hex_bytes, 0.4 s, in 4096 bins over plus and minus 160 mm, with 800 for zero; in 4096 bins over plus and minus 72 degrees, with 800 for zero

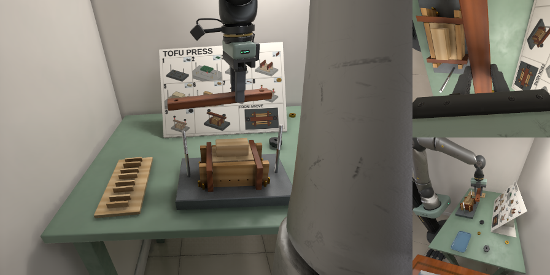R 64 196 542, 0 100 0, -14 0 99, 33. Base. Camera 1156, -3 50 87, 100 6 0

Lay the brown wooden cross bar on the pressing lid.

7C351D7FE7F580787BFD6800800800
